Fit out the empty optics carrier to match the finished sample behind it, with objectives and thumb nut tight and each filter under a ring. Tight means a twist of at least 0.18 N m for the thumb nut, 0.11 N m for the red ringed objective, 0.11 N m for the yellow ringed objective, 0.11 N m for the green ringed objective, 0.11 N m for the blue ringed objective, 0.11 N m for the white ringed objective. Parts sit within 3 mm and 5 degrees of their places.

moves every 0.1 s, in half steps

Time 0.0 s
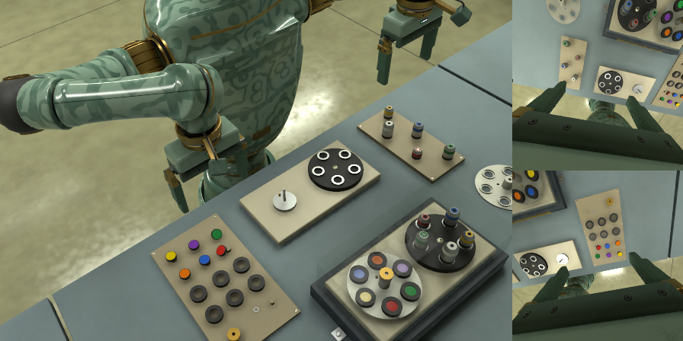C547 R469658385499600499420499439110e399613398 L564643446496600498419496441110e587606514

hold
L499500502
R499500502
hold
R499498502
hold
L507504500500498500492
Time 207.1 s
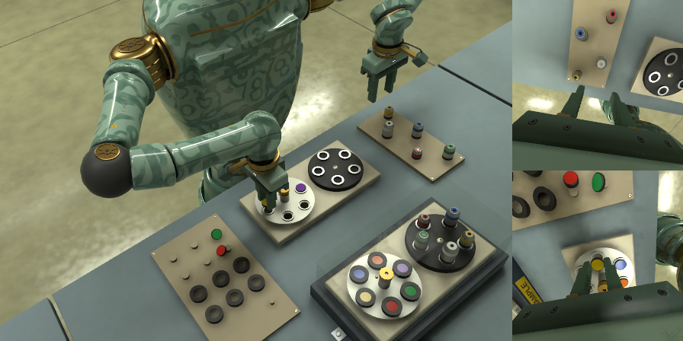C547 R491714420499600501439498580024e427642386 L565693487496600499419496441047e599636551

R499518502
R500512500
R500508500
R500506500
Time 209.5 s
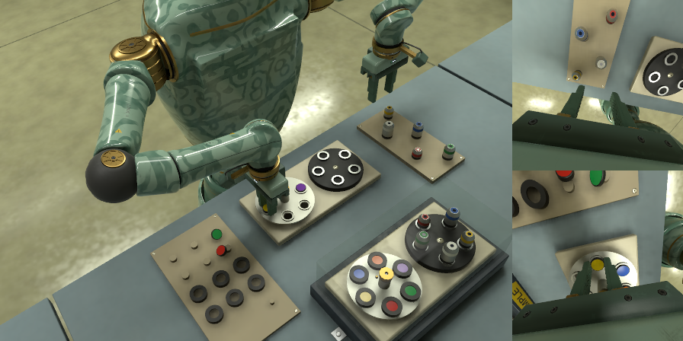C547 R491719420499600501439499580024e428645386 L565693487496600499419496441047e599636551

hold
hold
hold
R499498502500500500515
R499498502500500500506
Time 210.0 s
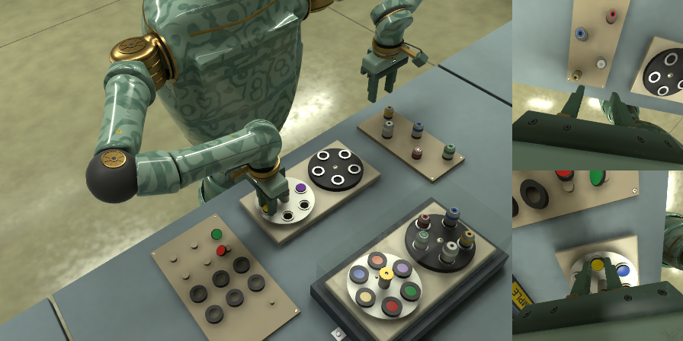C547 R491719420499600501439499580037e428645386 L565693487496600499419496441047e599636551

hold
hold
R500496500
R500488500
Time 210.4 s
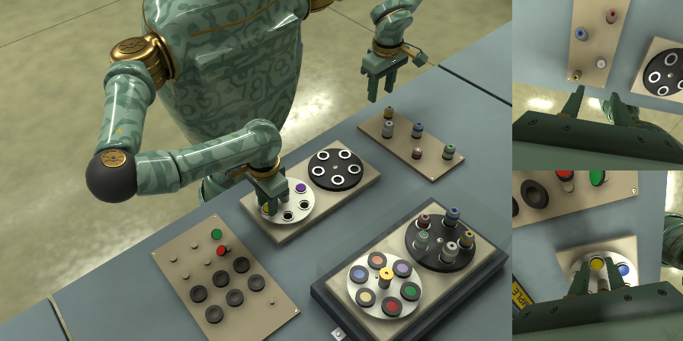C547 R491718420499600501439499580030e428645386 L565693487496600499419496441047e599636551

R498474499
R497460498
R488458490503504495500
R470468476507508488500
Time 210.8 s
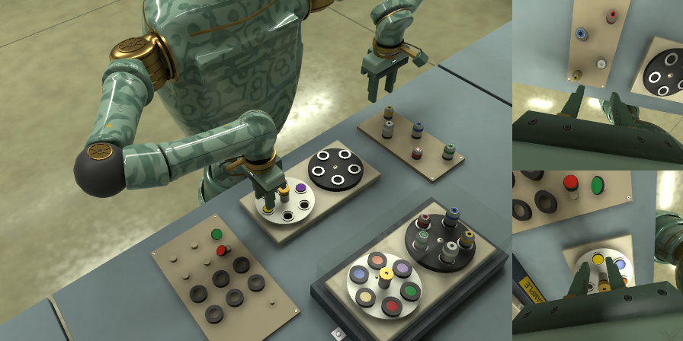C547 R489710419502600503441499581030e424641386 L565693487496600499419496441047e599636551

R456482465510508485500
R449494461509508482500
R447502460512510481504
R446506459512512481500
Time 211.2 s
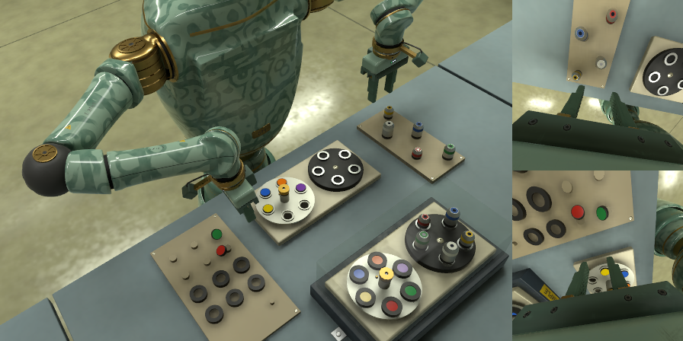C547 R478709410516598510447500585034e400643390 L565693487496600499419496441047e599636551

R446506459510512480500
R447506460510510480500
R447506460511510483500
R447508457511510483500
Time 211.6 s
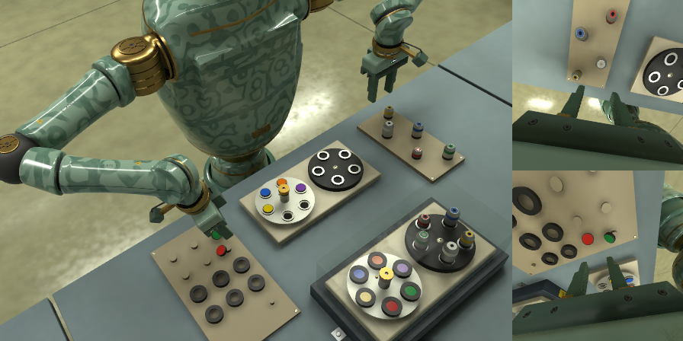C547 R467710401531594516454500589034e379646401 L565693487496600499419496441047e599636551

R455516462509510482503
R469528474507508485500
R486534484506506490496
R505534496
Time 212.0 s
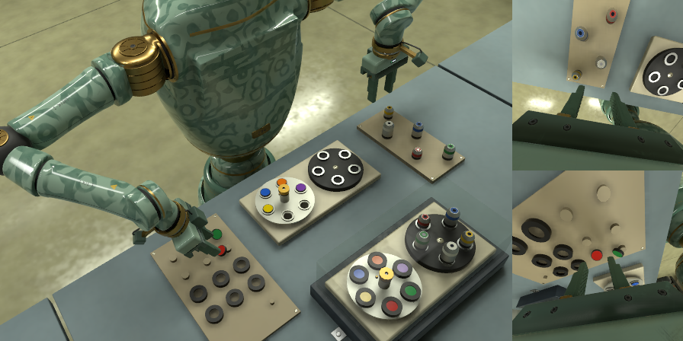C547 R461716395541589519459499591033e371647408 L565693487496600499419496441047e599636551

R511532505
R510524506
R507518504
R505514503
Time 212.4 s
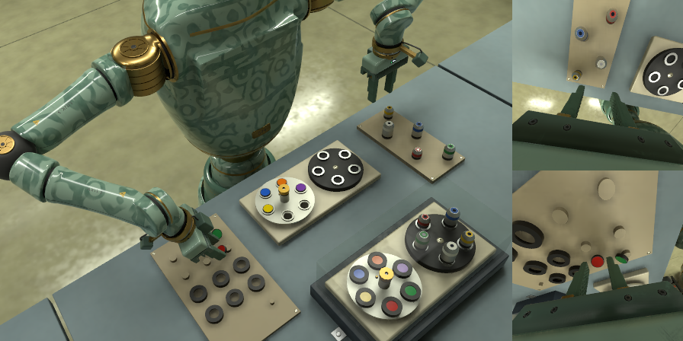C547 R464722396541589519459499591033e373649406 L565693487496600499419496441047e599636551

R505510503
R503506502
hold
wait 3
R500502500
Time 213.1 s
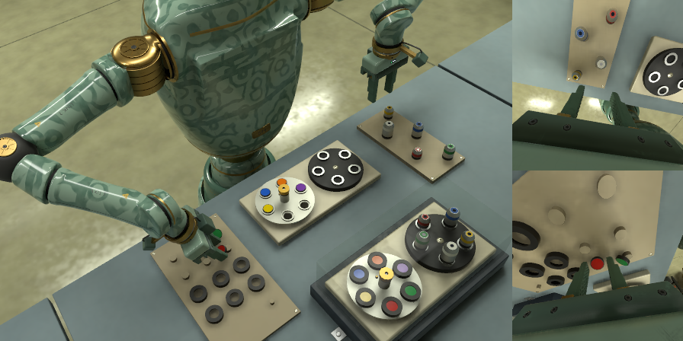C547 R464723397541589519459499591033e374649405 L565693487496600499419496441047e599636551

hold
R502502501
R502502501500500500496
hold
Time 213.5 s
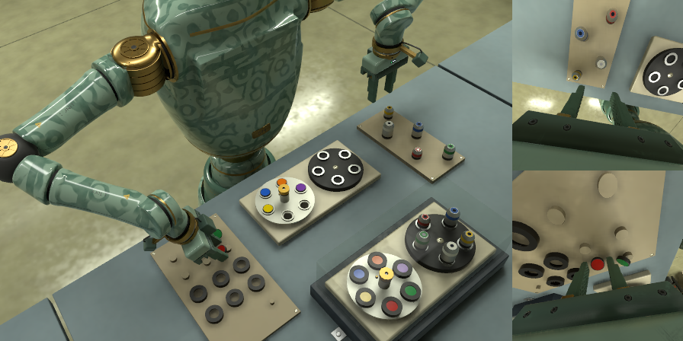C547 R464723397541589519459499591031e374650405 L565693487496600499419496441047e599636551

R499500502500500500496
R499500502500500500496
R500500500500500500496
R500500500500500500496
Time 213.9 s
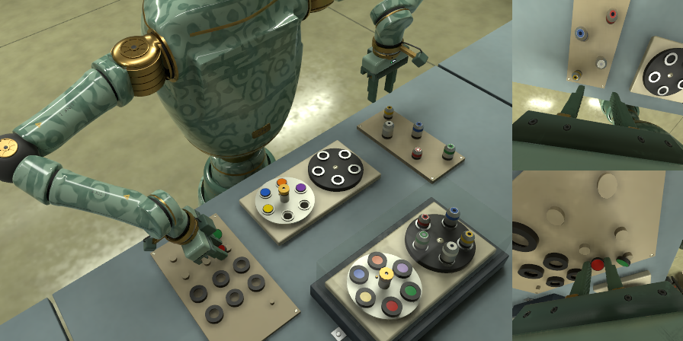C547 R464724397541589519459499591024e374650405 L565693487496600499419496441047e599636551

hold
R500500500500500500496
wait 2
R497490501
R494480498
R490468496
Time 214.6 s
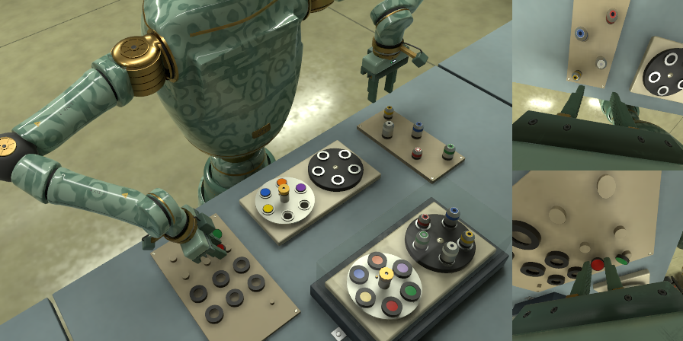C547 R464722396541589519459499591024e373649405 L565693487496600499419496441047e599636551

R492456495
R503446502498498503500
R519444512495494508500
R539458520491492514500
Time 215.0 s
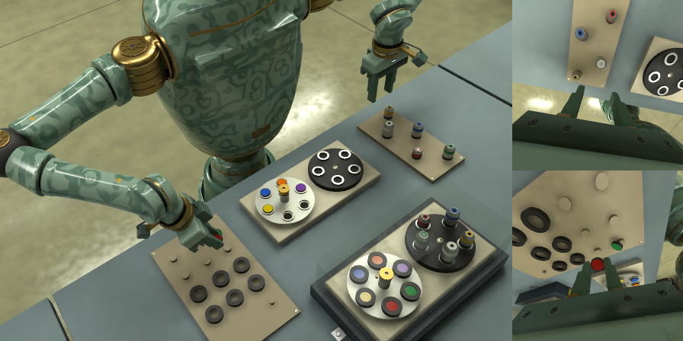C547 R465711397538591518457500590024e373647406 L564693487496600499419496441047e599636551

R553476524490492515500e563488450
R560488528491490518500
R562490530491490518500
R564488533489490517500
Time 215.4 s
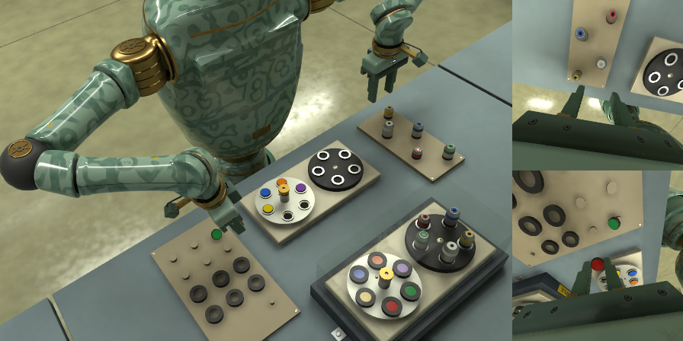C547 R477708403524596514451500587024e390644394 L565693487496600499419496441047e599636551

R564488533489490514500
R563490531490490515500
R560492528489490517500
R557494529489490517500e611472485
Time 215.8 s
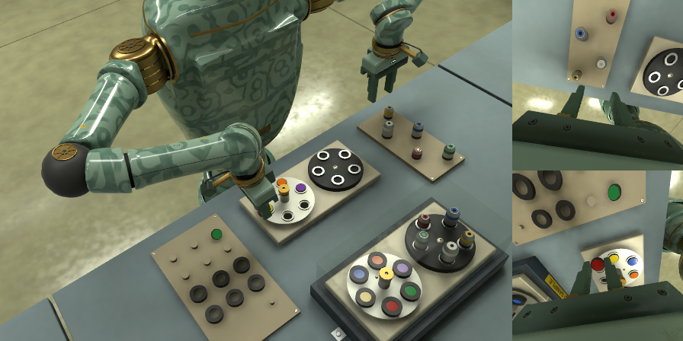C547 R490706410511599507444500583024e413641387 L565693487496600499419496441047e599636550

R555498530490492515500
R548510525493492512500
R535526520495494508500
R520532510497496505500
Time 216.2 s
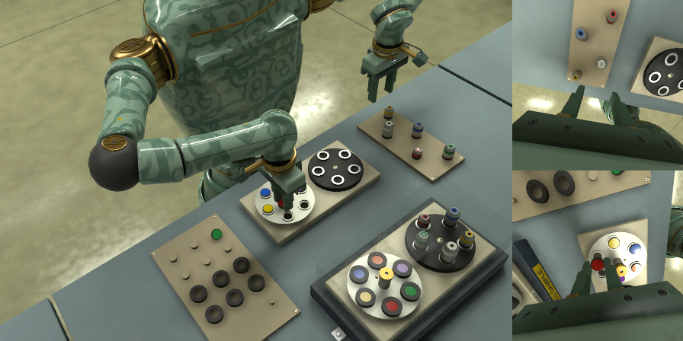C547 R501709415501600501440499580024e433638386 L565693487496600499419496441047e599636551

R508532503
R500528500
R500524500
R500516500
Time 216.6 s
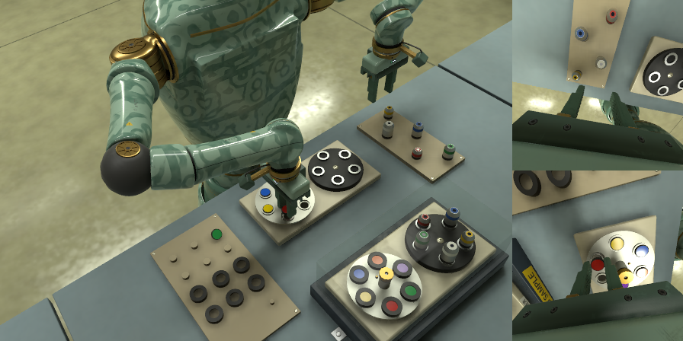C547 R502715415500600501439499579024e435641386 L565693487496600499419496441047e599636551

R500510500
R497508501
hold
R499502502
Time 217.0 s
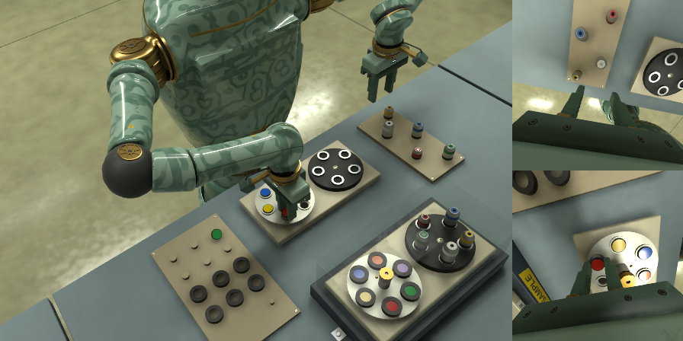C547 R502717415500600501439499579024e435643386 L565693487496600499419496441047e599636551

hold
R500500500
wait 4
R500500500
R500502500
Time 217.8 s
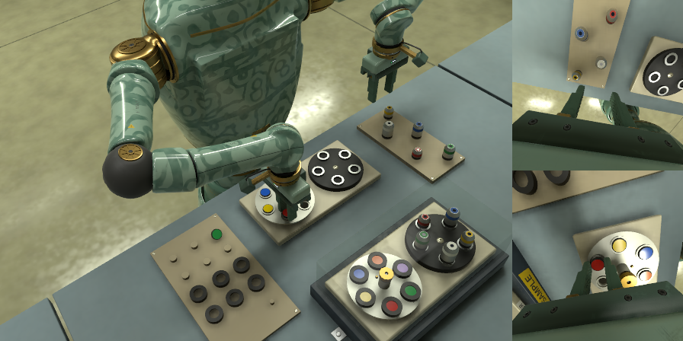C547 R502717415500600501439499579024e436643386 L565693487496600499419496441047e599636551

hold
R499502502
hold
hold
R500500500
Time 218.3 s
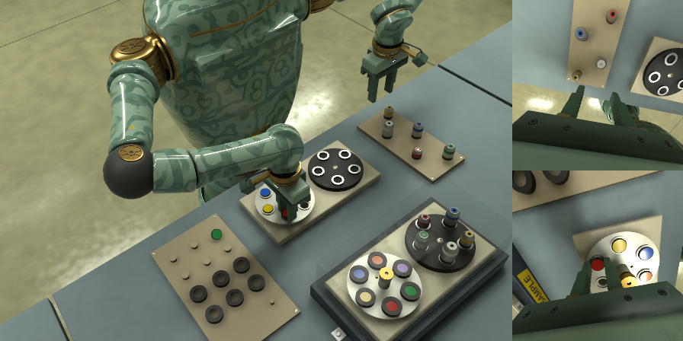C547 R502718415500600501439499579024e436643386 L565693487496600499419496441047e599636551

R500502500
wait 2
R500500500
R500502500
hold
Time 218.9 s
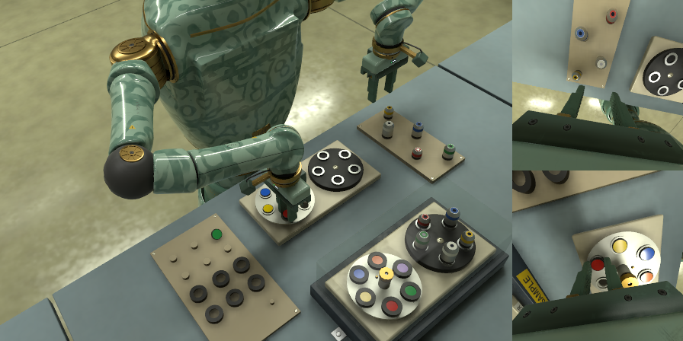C547 R502718415500600501439499579024e436643386 L565693487496600499419496441047e599636551

R499502502
hold
hold
R500500500
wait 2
R499498502499500502514
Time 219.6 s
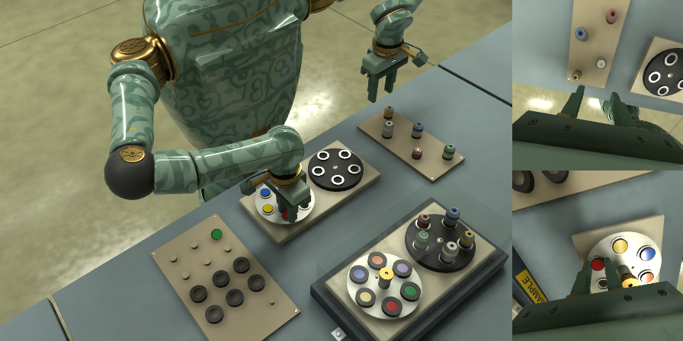C547 R502719415500600501439499579024e436644386 L565693487496600499419496441047e599636551

R499498502499500502506
hold
hold
hold
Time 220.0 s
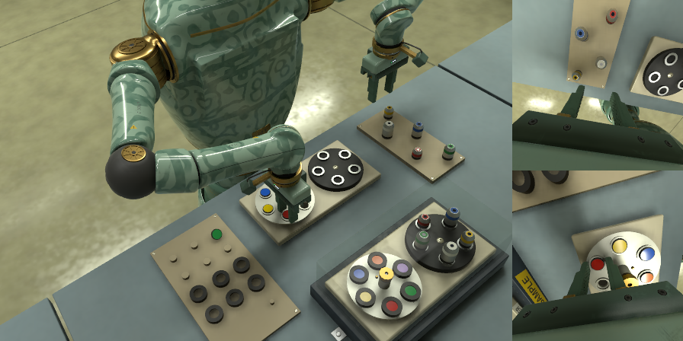C547 R502719415499600501439499579030e437644386 L565693487496600499419496441047e599636551

R500490500
R499478497
R498464499
R497456501503498499500
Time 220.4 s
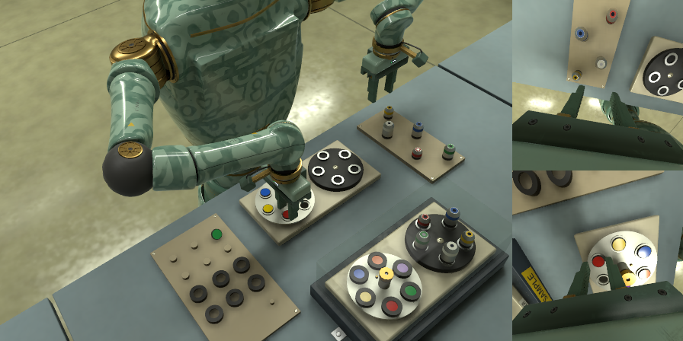C547 R502714415499600501439499579030e436641386 L565693487496600499419496441047e599636551

R491458499508488498500
R482468495513478499500
R477482492515472498500
R475494491517472499500
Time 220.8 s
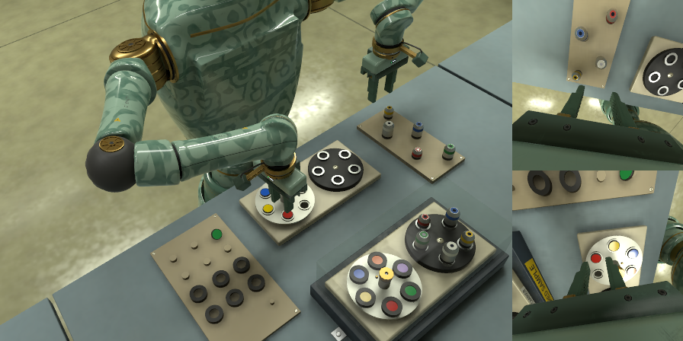C547 R498707414500600509428494570030e429638386 L565693487496600499419496441047e599636551

R475502491517472499500
R475506491517470499500
R475504491517470499500
R475504491517472499500
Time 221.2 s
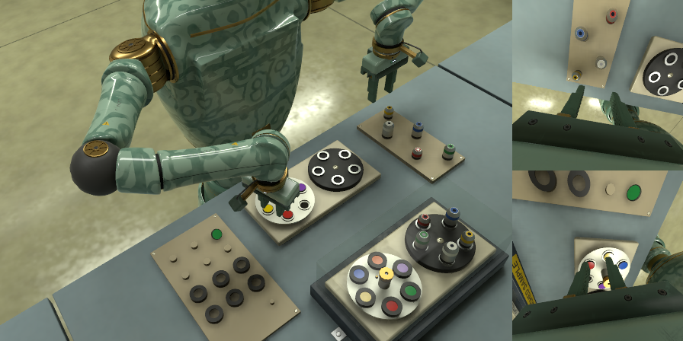C547 R493708413498598521415487551030e423639386 L565693487496600499419496441047e599636551

R475504491514472500500
R473502490514472500504
R473502490517472499500
R475504491517470499500
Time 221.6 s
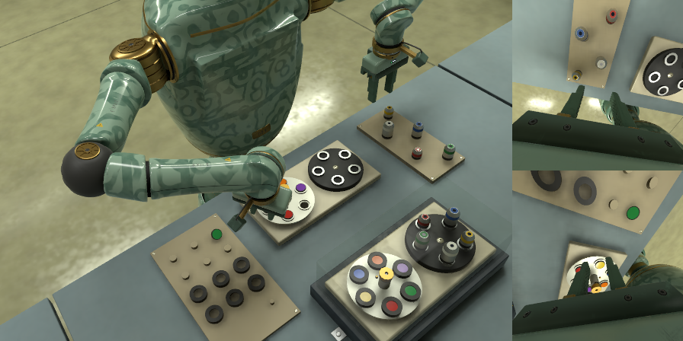C547 R487709411493594532406483530030e419640386 L565693487496600499419496441047e599636551

R475504491517470499500
R473502490515472498500
R473500490515472498500
R473500490516470501500
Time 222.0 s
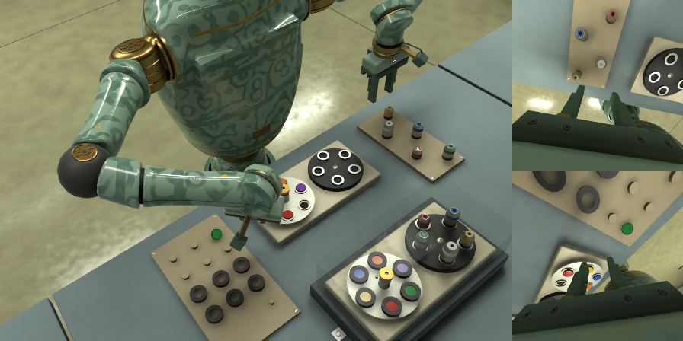C547 R481709409486590542402482506034e417641386 L565693487496600499419496441047e599636551

R471504489516470501500
R472504487515472498503
R472504487515472498500
R472502487517470499495
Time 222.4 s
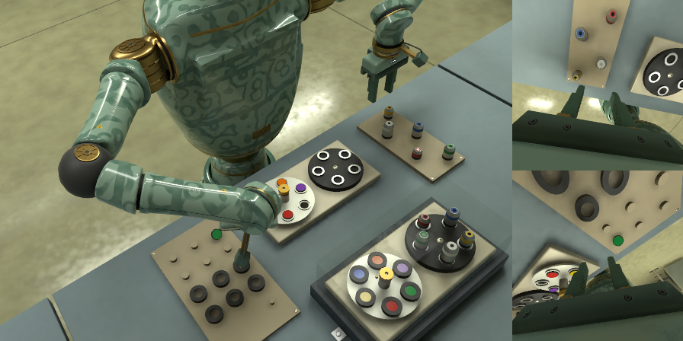C547 R475710406477585548403484483037e418641386 L565693487496600499419496441047e599636551

R473502490516470501500
R473504490514472500500
R471508494515472498500
R467512496517472499500
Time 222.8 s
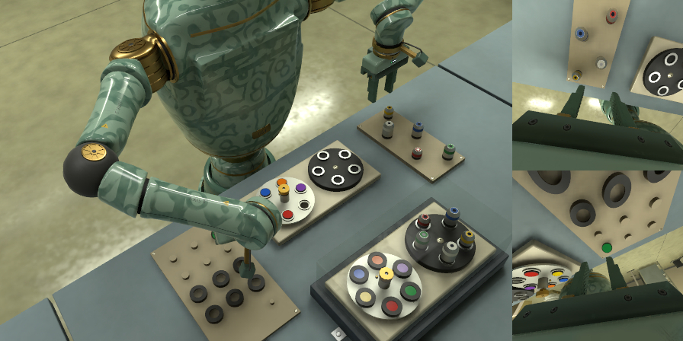C547 R468711404467579552409488460032e420640386 L565693487496600499419496441047e599636551

R468520501514474500500
R471528508510480499504
R475530513504488500500
R482528517
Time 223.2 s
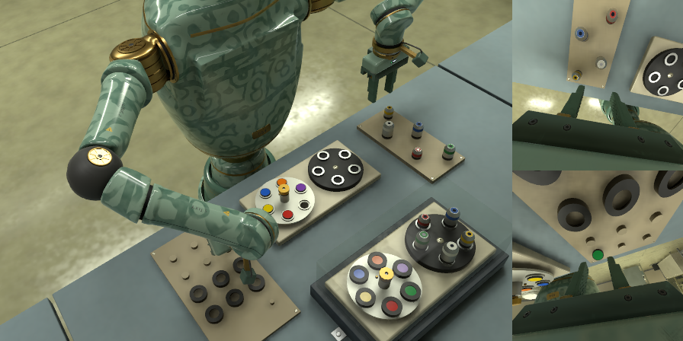C547 R462716405459574553416492446036e421643386 L565693487496600499419496441047e599636551

R488524516500500500497
R491518514
R494512510
R495510508
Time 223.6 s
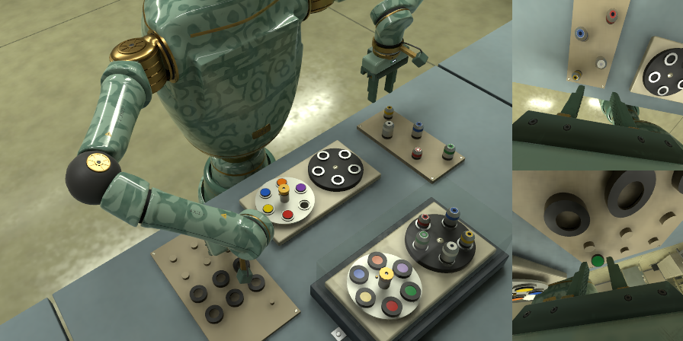C547 R460720408459574553416492446033e419645386 L565693487496600499419496441047e599636551

R497506505
R498504503
hold
hold
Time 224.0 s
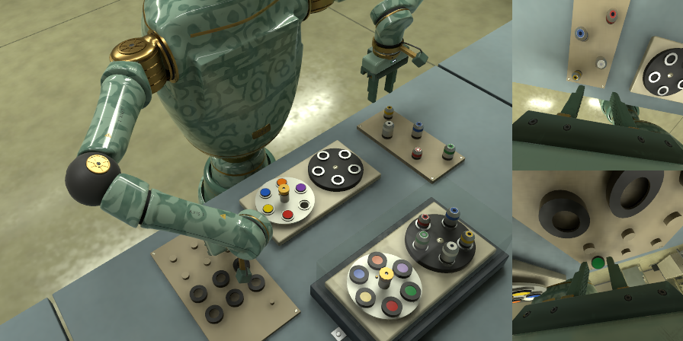C547 R459722409459574553416492446033e419646386 L565693487496600499419496441047e599636551

R499500502
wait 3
R497500501
R496502502
R496502502
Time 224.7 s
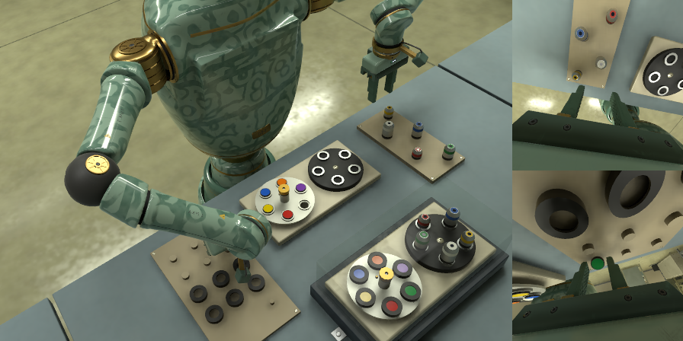C547 R459722409459574553416492446033e418646386 L565693487496600499419496441047e599636551

R496502502
hold
hold
R500498500500500500496
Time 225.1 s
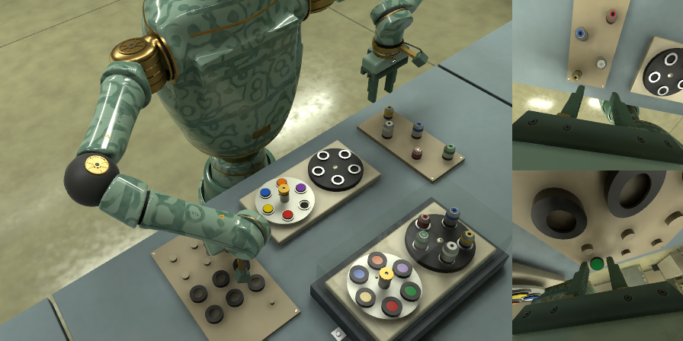C547 R458722409459574553416492446033e418646386 L565693487496600499419496441047e599636551

hold
R499500502500500500496
R499500502
R500500500500500500496
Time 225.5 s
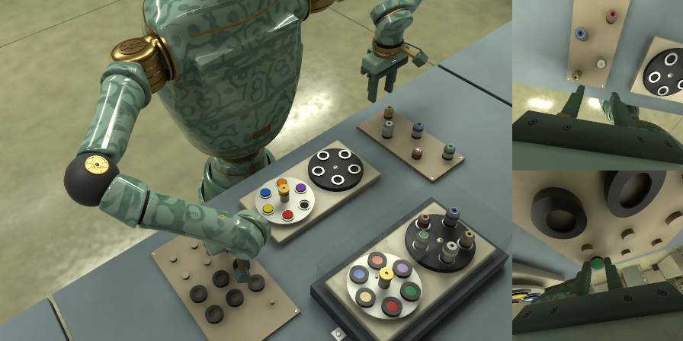C547 R458722409459574553416492446024e418646386 L565693487496600499419496441047e599636551

hold
R499498502500500500496
hold
R500500500
R500500500
hold
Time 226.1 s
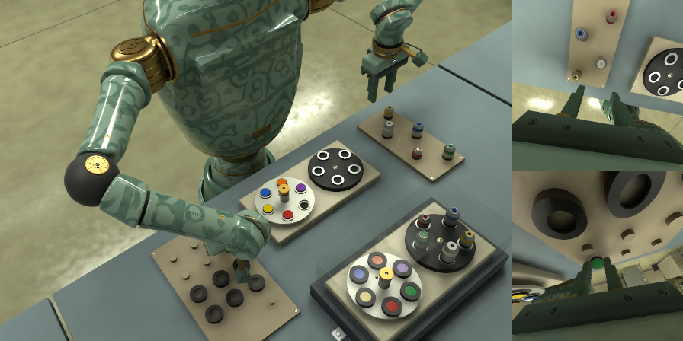C547 R458722409459574553416492446024e418646386 L565693487496600499419496441047e599636551

R500498500
R502490497
R507478493
R512464489
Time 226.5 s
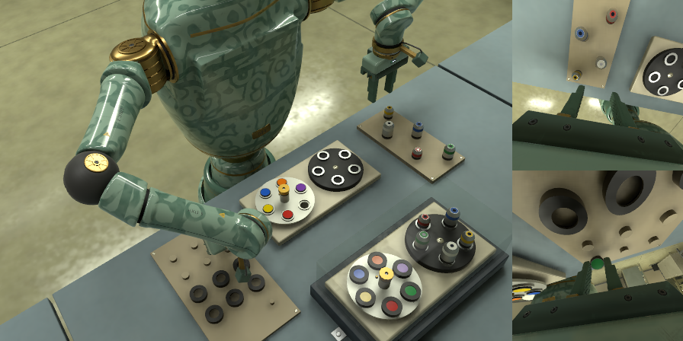C547 R459719408459574553416492446024e418645386 L565693487496600499419496441047e599636551

R517454485498502499500
R530452490493510500500
R544456502487518499500
R550470510482522495500
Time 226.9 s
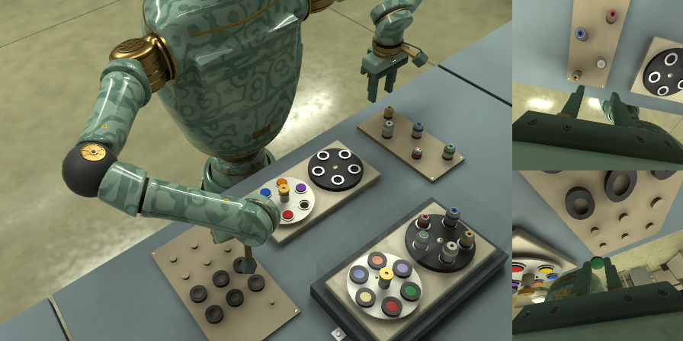C547 R467710407465579551411490455024e419640386 L565693487496600499419496441047e599636551

R547484515482522495500
R545490519481524497500
R543492518479524496500
R545494519480524494500
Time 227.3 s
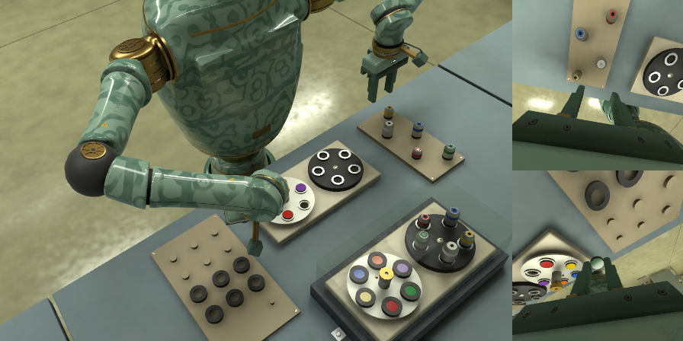C547 R477708410475587543405486473024e421640386 L565693487496600499419496441047e599636551

R545494519480524494500
R543494518482524495500e517492499
R543494518482524495500
R545494519481524497500
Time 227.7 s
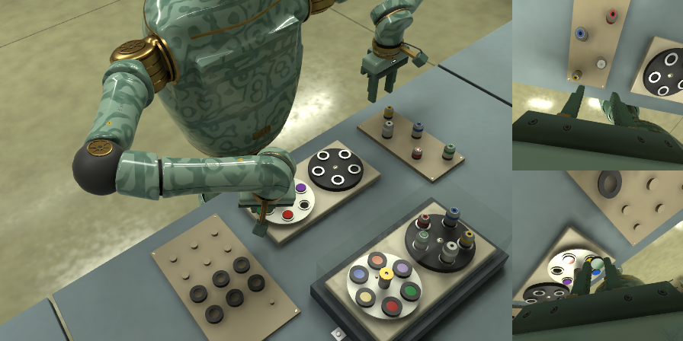C547 R488707414485593534401486493024e424639386 L565693487496600499419496441047e599637551

R545492519479524496500
R544492521480524494500
R541492521480524494500
R542490519480524494500
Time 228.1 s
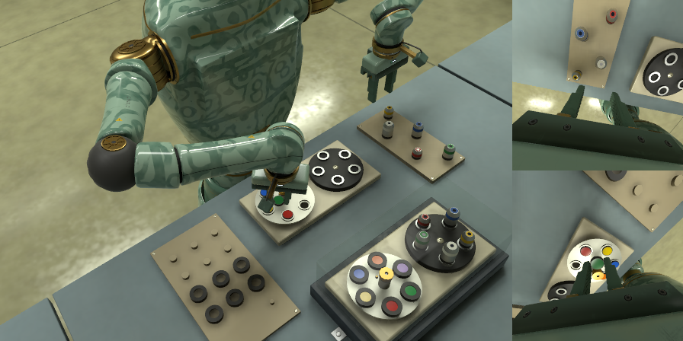C547 R498706418493598521401490513024e431638386 L565693487496600499419496441047e599637551

R545490519481524497500
R543492518481524497500
R541496517480524494500
R535508515482522495500
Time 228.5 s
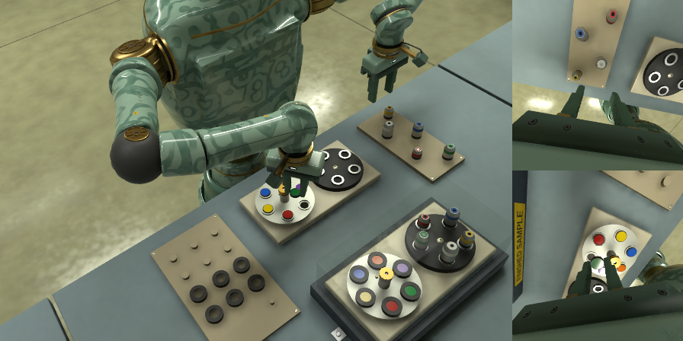C547 R507705422498600507405496531024e441635388 L565693487496600499419496441047e599637551

R530520512485518498500
R521530508489510498500
R511536505496504500500
R503532502498502499500
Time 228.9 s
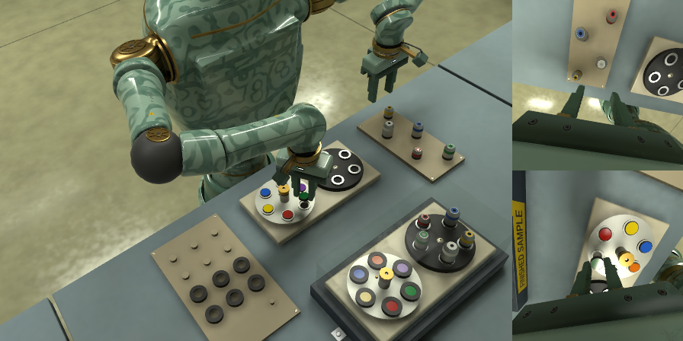C547 R511712423498600501408498538024e448638389 L565693487496600499419496441047e599637551

R500526500
R498518499
R498514499
hold
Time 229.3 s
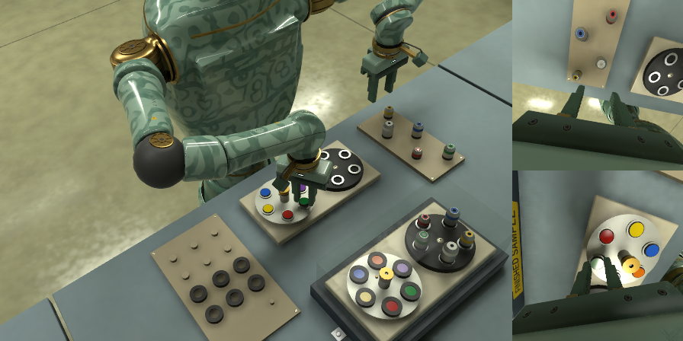C547 R511716423499600500408499538024e449641389 L565693487496600499419496441047e599637551

R499504502
R499502502
hold
R498500499
